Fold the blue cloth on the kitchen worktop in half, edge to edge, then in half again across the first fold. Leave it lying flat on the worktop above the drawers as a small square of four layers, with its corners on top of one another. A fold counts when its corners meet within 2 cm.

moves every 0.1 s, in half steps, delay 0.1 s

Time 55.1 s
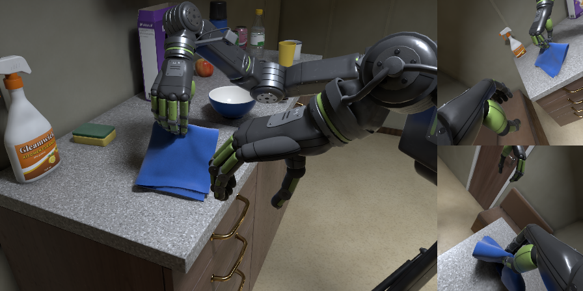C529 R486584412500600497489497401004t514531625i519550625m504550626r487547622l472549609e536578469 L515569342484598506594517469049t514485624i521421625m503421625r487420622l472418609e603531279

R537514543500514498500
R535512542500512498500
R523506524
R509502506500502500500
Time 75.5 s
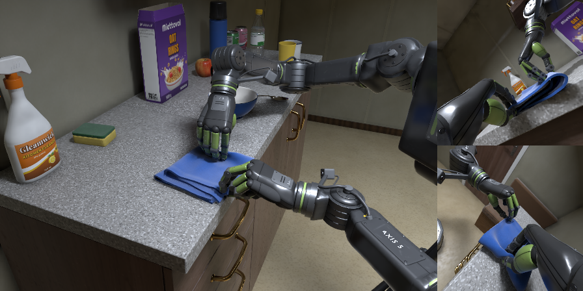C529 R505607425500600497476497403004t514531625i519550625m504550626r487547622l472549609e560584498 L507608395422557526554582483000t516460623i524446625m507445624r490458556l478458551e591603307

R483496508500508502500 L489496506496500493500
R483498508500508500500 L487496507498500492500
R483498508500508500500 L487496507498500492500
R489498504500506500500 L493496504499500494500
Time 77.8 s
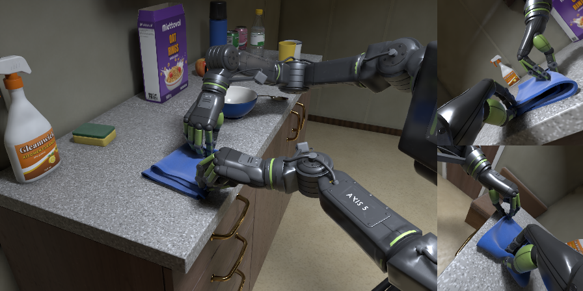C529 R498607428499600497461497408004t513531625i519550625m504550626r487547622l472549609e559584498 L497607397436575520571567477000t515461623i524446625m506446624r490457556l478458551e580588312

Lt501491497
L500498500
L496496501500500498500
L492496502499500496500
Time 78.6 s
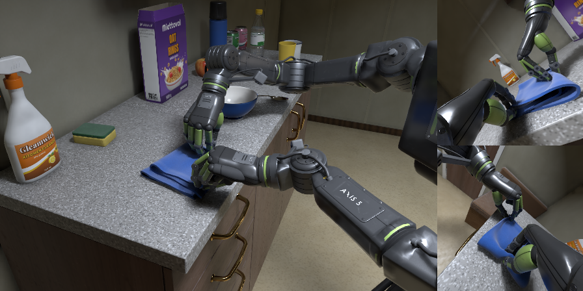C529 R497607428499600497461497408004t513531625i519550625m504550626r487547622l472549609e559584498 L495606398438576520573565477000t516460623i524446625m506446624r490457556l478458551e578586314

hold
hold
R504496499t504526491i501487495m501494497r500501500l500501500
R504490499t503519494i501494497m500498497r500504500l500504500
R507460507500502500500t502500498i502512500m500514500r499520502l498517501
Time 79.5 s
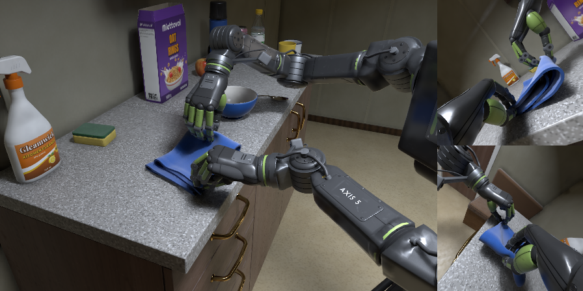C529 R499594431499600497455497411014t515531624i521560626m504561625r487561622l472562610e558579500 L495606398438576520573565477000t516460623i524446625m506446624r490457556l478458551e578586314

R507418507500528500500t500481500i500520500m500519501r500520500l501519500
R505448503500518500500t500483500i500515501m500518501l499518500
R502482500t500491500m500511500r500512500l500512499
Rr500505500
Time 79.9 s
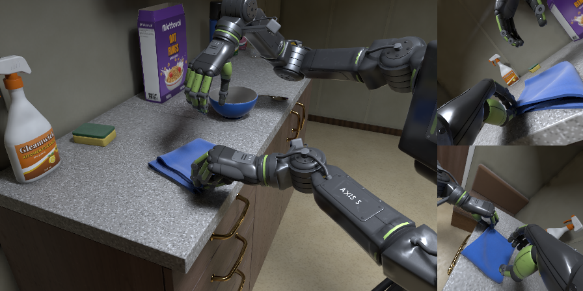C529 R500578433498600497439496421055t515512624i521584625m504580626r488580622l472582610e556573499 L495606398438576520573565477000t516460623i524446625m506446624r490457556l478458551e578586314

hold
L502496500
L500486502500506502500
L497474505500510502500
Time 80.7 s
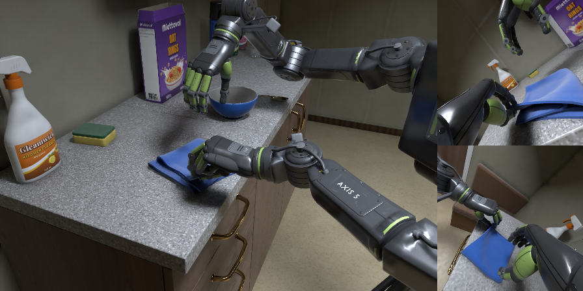C529 R500578433498600497439496421060t515509624i521585625m504584625r488585622l472587609e556573499 L493601400439575525569566471000t516460623i524446625m506446624r490457556l478458551e577582313

L498480502500508502500
hold
hold
hold
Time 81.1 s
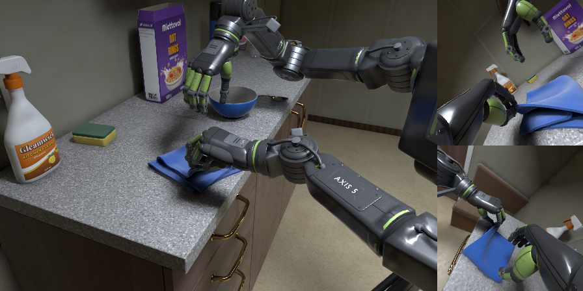C529 R500578433498600497439496421060t515509624i521585625m504584625r488585622l472587609e556573499 L492597401440574529567567468000t516460623i524446625m506446624r490457556l478458551e577579312

L500508498500500498500
L497518496499502496500
L497522496497504495500e496492503
L499522494497502495500e496490501
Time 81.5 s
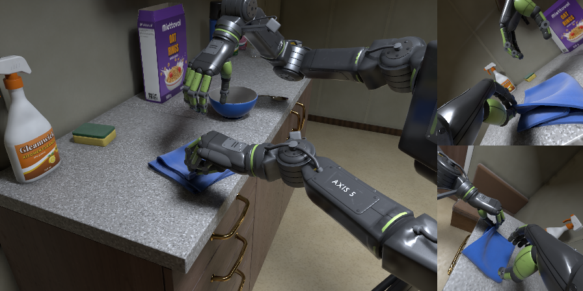C529 R500578433498600497439496421060t515509624i521585625m504584625r488585622l472587609e556573499 L492600401442576529568565466000t516460623i524446625m506446624r490457556l478458551e577580312

L499520494497502495500
L499518494497504495500
Lt500495498i499503499m500500499r500501502l500501501
L504496499t500503500i500496500m501495501r500501504l501502505
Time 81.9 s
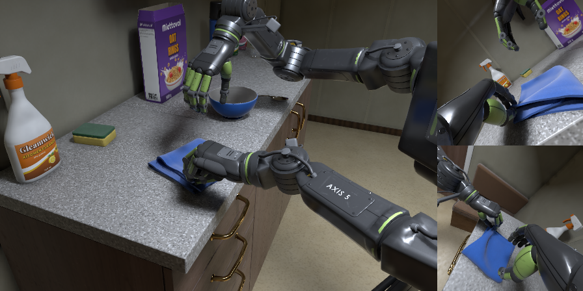C529 R500578433498600497439496421060t515509624i521585625m504584625r488585622l472587609e556574499 L491605400445579529570562463000t516460623i524446625m506446624r490457556l478458551e576578312

L504490499t499510501i500490500m501490501r500503507l501503506
Lt499511501i500490500m501490501r500502508l501502507
L502494498r500501505l500501504
Lt500503500r500500502
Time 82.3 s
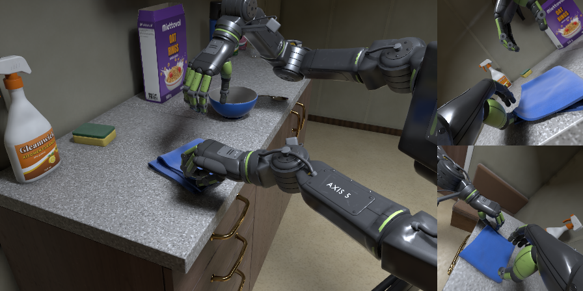C529 R500578433498600497439496421060t515509624i521585625m504584625r488585622l472587609e556574499 L491604400445579529570562463018t515470624i524437625m507437625r490460564l479461558e576577312

Lr500500501l500500501
Lr500500501
L504498499t500503500i500497500m500497500
L513496493500500498500
L526492487500500500500t500505500i500495500m500495500
L540486474506502509500
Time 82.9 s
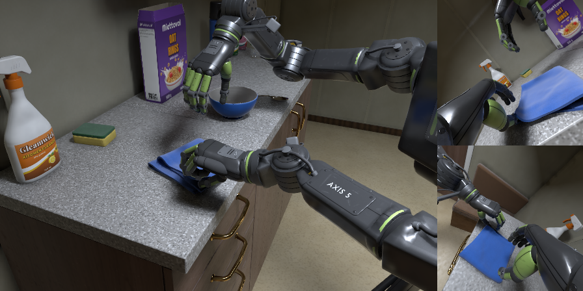C529 R500578433498600497439496421060t515509624i521585625m504584625r488585622l472587609e556574499 L492603400446579529570561463025t515473624i524433625m507433625r490460566l479461559e576577311

L552486463512504518500t500504500i500496500m499496500
L556492454513504524500
L552502453513504526500t500503500i500497500m500497500e568578453
L548510454515504525500
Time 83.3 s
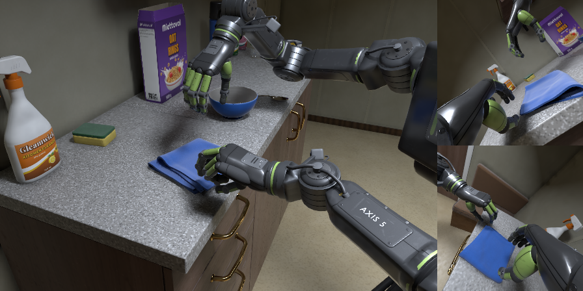C529 R500578433498600497439496421060t515509624i521585625m504584625r488585622l472587609e556574499 L501601392438570535562571466033t515477624i524429625m506429625r490460566l479461559e585587300

L545518452515506523500t500503500i500498500m500498500
L543528448513506524500
L535532452513504524500
L522524469507502515500
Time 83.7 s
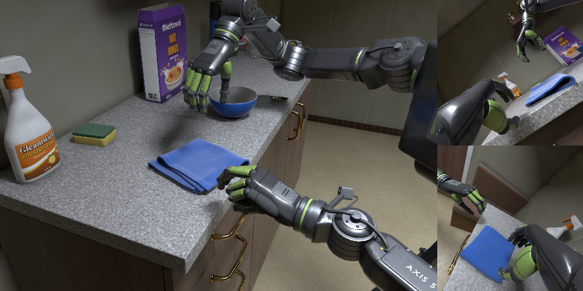C529 R500578433498600497439496421060t515509624i521585625m504584625r488585622l472587609e556573499 L510604382428554544546584473039t514480624i524426625m506426625r490460566l479461559e604607295

hold
hold
hold
R498528478500502500500t500502500i500499500r500499500l500499500
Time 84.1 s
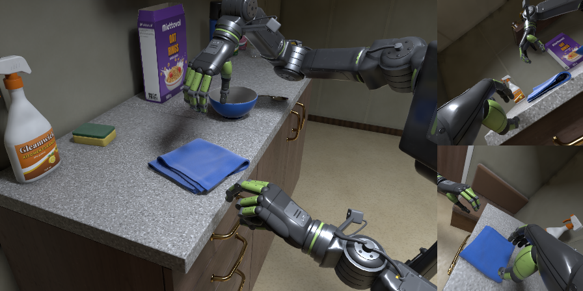C529 R500578433498600497439496421060t515509624i521585625m504584625r488585622l472587609e556573499 L513607378425548546540588475039t514480624i524426625m506426625r490460566l479461559e614616298

R494558458502504500500r500497500l500498500
R492572453502504500500t500506500i500497500m500498500
R492572459500504502500t500501500i500499500m500499500
R493576465t500506500i500496500m500498500
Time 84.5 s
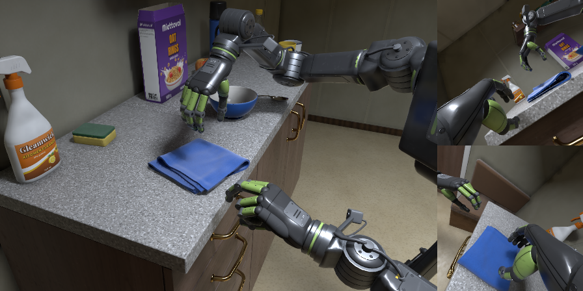C529 R498589426498600498437497422057t515511624i521583625m504584625r488583622l472585609e555578497 L513607378425548546540588475039t514480624i524426625m506426625r490460566l479461559e614616298

R494570471t500499500i500499500
R498542482
Rt500497500
R504498497500502500500
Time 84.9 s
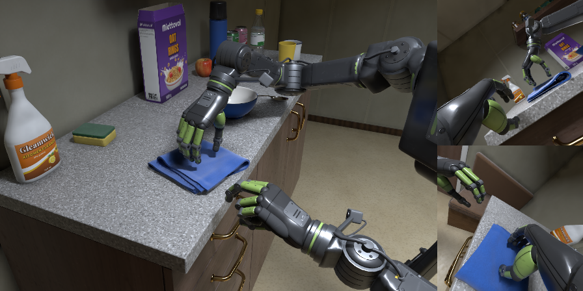C529 R496603420498600498436497423053t515514624i521581625m504582625r488582622l472584609e556584495 L513607378425548546540588475039t514480624i524426625m506426625r490460566l479461559e614616298

hold
R502498500
hold
hold
R502500500
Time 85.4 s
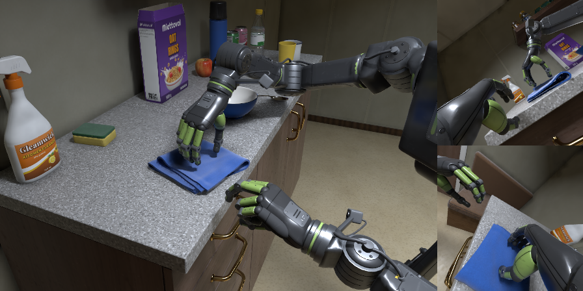C529 R496604420498600498436497423054t515512624i521581625m504582625r488582622l472584609e556584495 L513607378425548546540588475039t514480624i524426625m506426625r490460566l479461559e614616298

hold
R502500500
R504500499
R504502499
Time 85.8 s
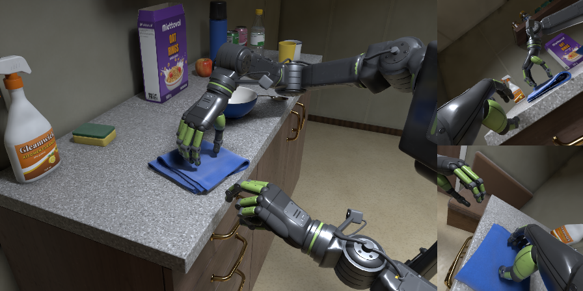C529 R496604420498600497436497423054t515512624i521581625m504582625r488582622l472584609e556584495 L513607378425548546540588475039t514480624i524426625m506426625r490460566l479461559e614616298

hold
R502500498
R502500498
R502500500
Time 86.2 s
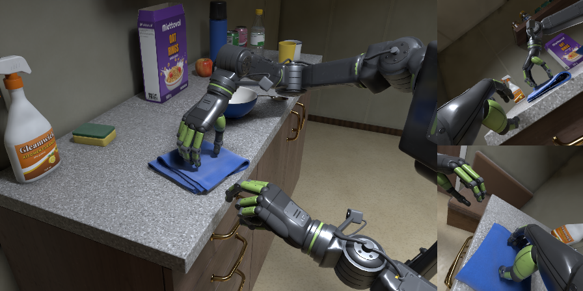C529 R496605420498600498436497423054t515512624i521581625m504582625r488582622l472584609e556585495 L513607378425548546540588475039t514480624i524426625m506426625r490460566l479461559e614616298

R495500503
R487500507
R479500508
R475500509
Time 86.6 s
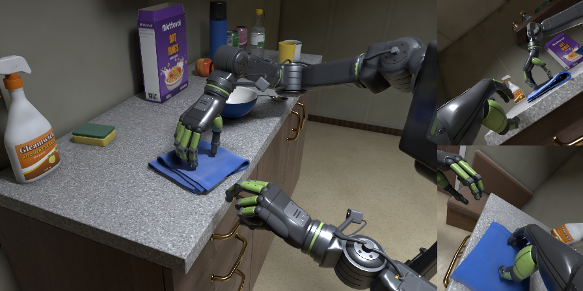C529 R494606421498600498436497423054t515512624i521581625m504582625r488582622l472584609e556585494 L513607378425548546540588475039t514480624i524426625m506426625r490460566l479461559e614616298

R477502509
R481502508
R487500505
R493498504
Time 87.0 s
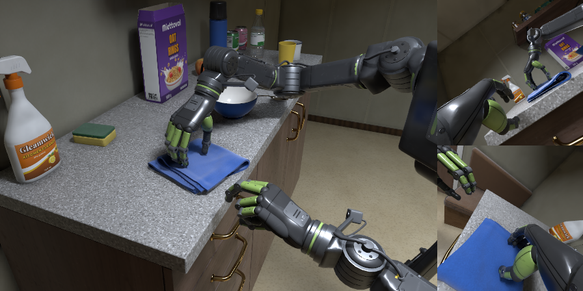C529 R489607423498600497436497423054t515512624i521581625m504582625r488582622l472584609e554585493 L513607378425548546540588475039t514480624i524426625m506426625r490460566l479461559e614616298

R496498503
R500498500
hold
hold
hold
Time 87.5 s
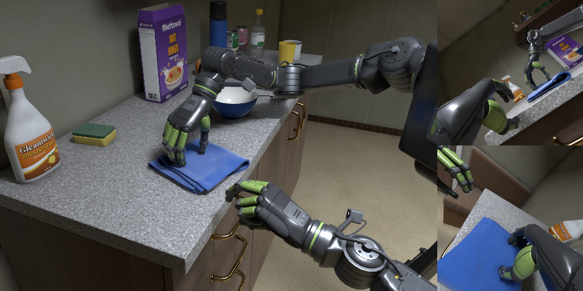C529 R488607424498600497436497423055t515512624i521581625m504582625r488582622l472584609e554585492 L513607378425548546540588475039t514480624i524426625m506426625r490460566l479461559e614616298

R502500500
R502506500
R502506500
R504506499
hold
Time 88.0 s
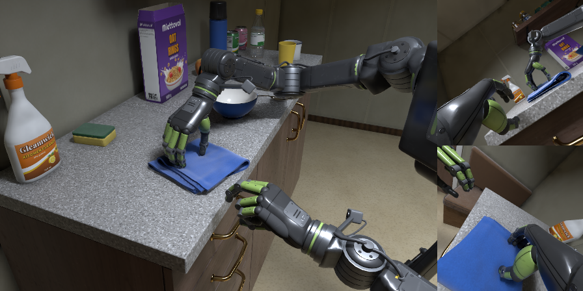C529 R488608424498600497436497423055t515512624i521581625m504582625r488582622l472584609e554586493 L513607378425548546540588475039t514480624i524426625m506426625r490460566l479461559e614616298

R502500500
hold
hold
R496500501i500501500
R487500505
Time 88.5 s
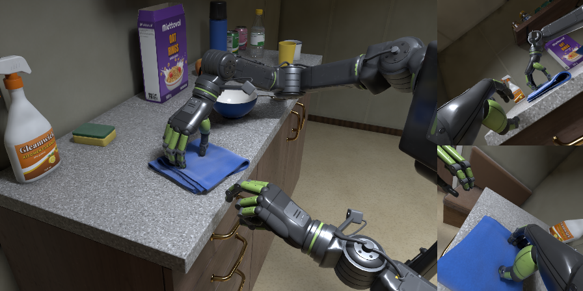C529 R488609424498600498436497423054t515512624i521581625m504582625r488582622l472584609e555586493 L513607378425548546540588475039t514480624i524426625m506426625r490460566l479461559e614616298

R481500508
R479500508
R481500508
R485498507t499499500
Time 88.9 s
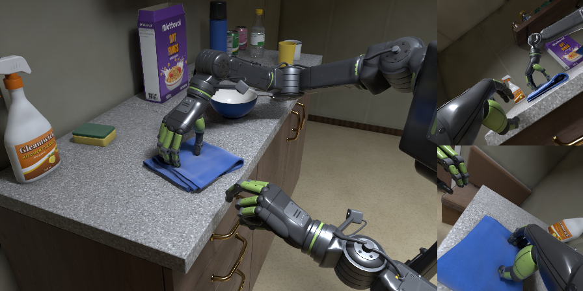C529 R484609426498600498436497423054t516512624i521582625m504582625r488582622l472584609e553586491 L513607378425548546540588475039t514480624i524426625m506426625r490460566l479461559e614616298

R491498504i500501501
hold
hold
Ri500501500
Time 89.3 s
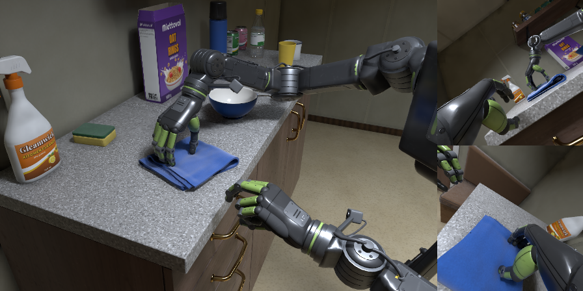C529 R481609427498600498436497423055t516512624i521582626m504582625r488582622l472584609e552586490 L513607378425548546540588475039t514480624i524426625m506426625r490460566l479461559e614616298

R502492500500502500500t499500500i500500499r500496500l500496500
R502470500500514502500t500506500i500497500m500498500r500494500l500494500
R502448500500526502500t500512499i500494499m500497499
R502452498498532500500t501518497i500491499m500495499l500497500
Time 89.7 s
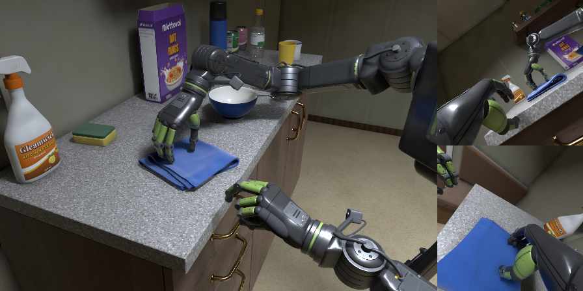C529 R481605427498600498430497428051t515514625i521580626m504581625r488578622l472580609e552585490 L513607378425548546540588475039t514480624i524426625m506426625r490460566l479461559e614616298

R497468496498534500500t500498500i500500499m500499500r500502500l500502500 L504498497
R493478497500536500500i500503501m500500501
R489482498500536500500i500504501m500500501
R487486497500534500500
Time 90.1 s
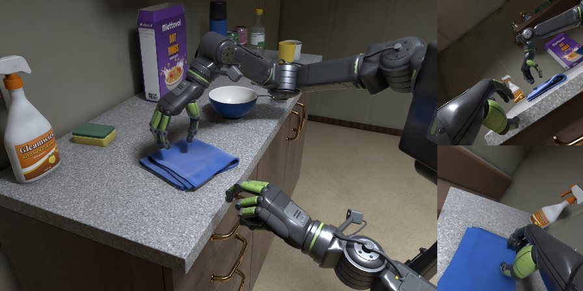C529 R480599427497600498414497449046t515517624i521578625m504579625r488579622l472581609e550583489 L513607378425548546540588475039t514480624i524426625m506426625r490460566l479461559e614616298

R485488497500534502500t499500500i500499500r500499500l500499500
R485490497500534502500t500501500m500499500
R485492497500536500500t500502500i500499500
R485492497500536500500t500501500i500499500m500499500
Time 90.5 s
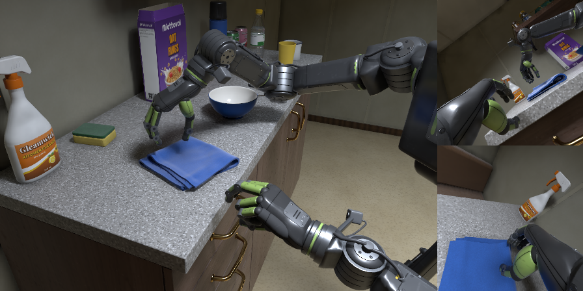C529 R476597426496600499404496474047t515516624i521578626m504578625r488578622l472580609e547584485 L513607378425548546540588475039t514480624i524426625m506426625r490460566l479461559e614616298

R487494497500534500500t500501500i500499500r500499500l500499500
R487496498500534500500m500499500
R489498498500536500500t500501500i500499500
R489496498500536502500m500499500
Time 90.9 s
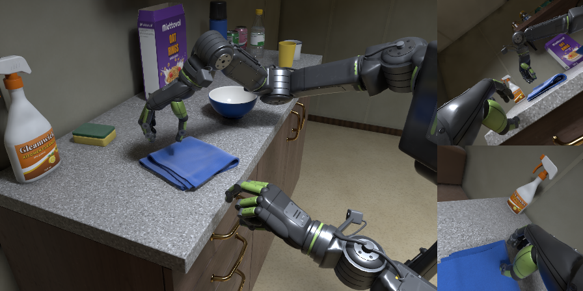C529 R472596426497600499400497501045t515517624i521577626m504577625r488577622l472579609e543584479 L513607378425548546540588475039t514480624i524426625m506426625r490460566l479461559e614616298

R489498498500534502500t500501500i500498500r500499500l501499500
R489498496500534500500i500499500
R491498496500534500500t500501500i500498500
R491500498500534500500i500499500m500499500l500499500
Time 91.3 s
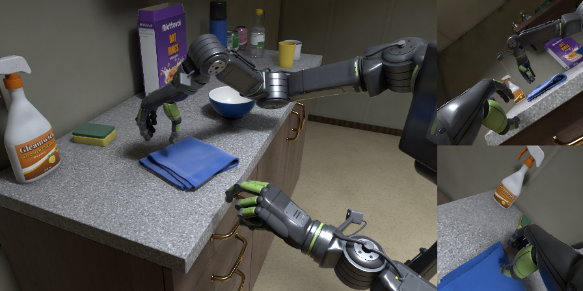C529 R469596426496600500404496528043t515518624i521576626m504576625r488577622l473579609e539584472 L513607378425548546540588475039t514480624i524426625m506426625r490460566l479461559e614616298

R489500498500536500500r500499500
R489500498500536500500
R491502498502534500500i500499500r500499500l500499500
R491504498500534502500t500501500m500499500
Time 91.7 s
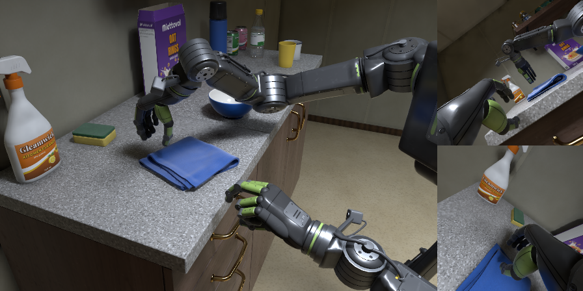C529 R467597426497600501415497553041t515518624i521575626m504575625r488576622l473578609e536584464 L513607378425548546540588475039t514480624i524426625m506426625r490460566l479461559e614616298

R491504498500532502500
R496502499500520500500
R500498498
Ri500501500
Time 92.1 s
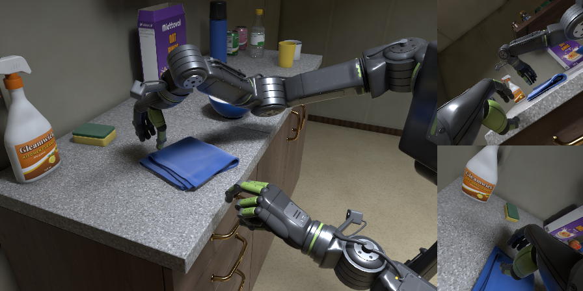C529 R465598425497600502426496567040t515519624i521574626m504574625r488575622l473577609e534583457 L513607378425548546540588475039t514480624i524426625m506426625r490460566l479461559e614616298

hold
R504502499500500500500
R510518498494500493500
R516534497489500486500e505510505
R514536497
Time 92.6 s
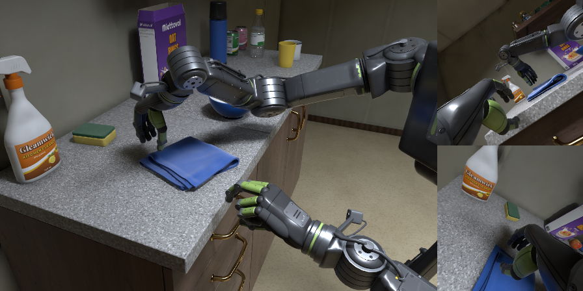C529 R466600425499600500426499568040t515519624i521575626m504574625r488575622l473577609e534584457 L513607378425547546540588475039t514480624i524426625m506426625r490460566l479461559e614616298

R508530498497502496500
R504518497
R502506498i500499500r500497500l500497500
R502500500t500505499i500496499m500499499r500493500l500493500
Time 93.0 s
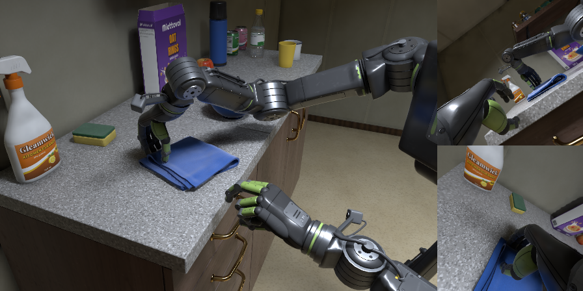C529 R467607425504600496427505568040t515519624i521575626m504574625r488575622l473577609e536586458 L513607378425548546540588475039t514480624i524426625m506426625r490460566l479461559e614616298

R500498502t500511498i500493499m500497499
R499496504t501515497i500492498m500496499
R499496504i500494499m500496500r500498500l500498500
R498496502t501508499i500495500m500496500r500497500l500498500
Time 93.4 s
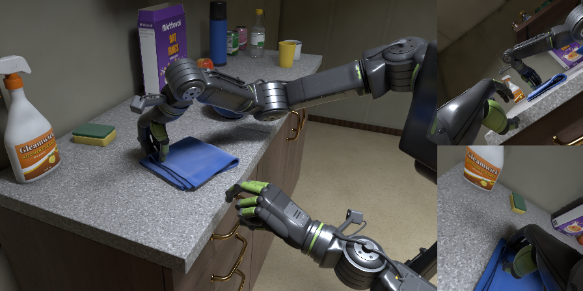C529 R467608425504600496427505568027t516528623i521568625m504572624r488569622l472570609e536586458 L513607378425548546540588475039t514480624i524426625m506426625r490460566l479461559e614616298

R498496502i500496500m500496500r500497500l500497500
R498498502t500504500i500496500m500496500r500496500l500496500
R498498502t500504499i500496499m500496500r500496500l500496500
R498496502t500505499i500496499m500496500r500496500l500496500
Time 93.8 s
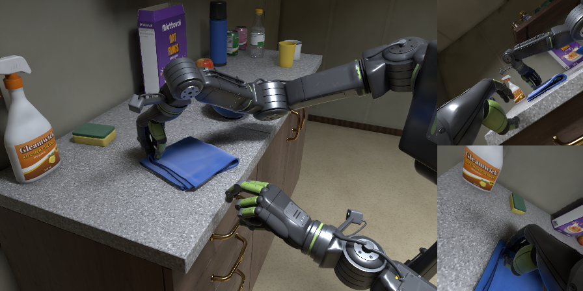C529 R466608426504600496427505568014t517536622i521563624m504567624r488566622l472568609e536586458 L513607378425548546540588475039t514480624i524426625m506426625r490460566l479461559e614616298

R498496502i500496499r500496500l500496500
R498498502t500503500m500497500
R500498502t500503500i500497500r500497500l500497500
Rt500503499m500498499
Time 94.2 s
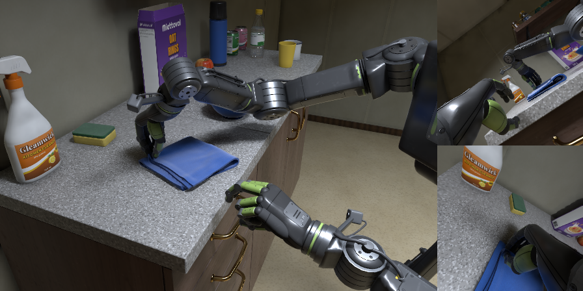C529 R465608427504600496427505568006t517540621i521559623m504563624r488561622l472563609e535586458 L513607378425548546540588475039t514480624i524426625m506426625r490460566l479461559e614616298

R502496500t500504499i500496500m500497500r500497500l500498500
Rl500498500
Rt500505499m500498500
Ri500496499m500498500r500498500l500498500
R502496500t500506498m500498499l500498500
R500490502t500506498i500495498m500497499r500498500
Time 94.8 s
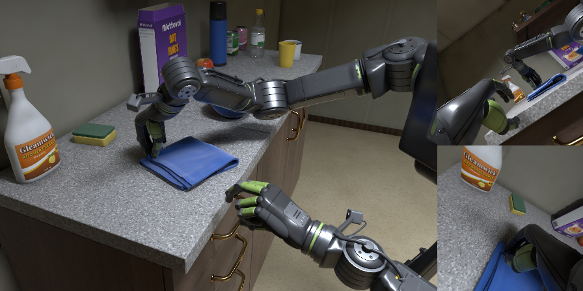C529 R465608427504600496427505568003t517541622i521558624m504559624r488557622l472559609e535586458 L513607378425548546540588475039t514480624i524426625m506426625r490460566l479461559e614616298

R499482504t500507498l500498500
R493482507
R490486510
Ri499494499r499499500
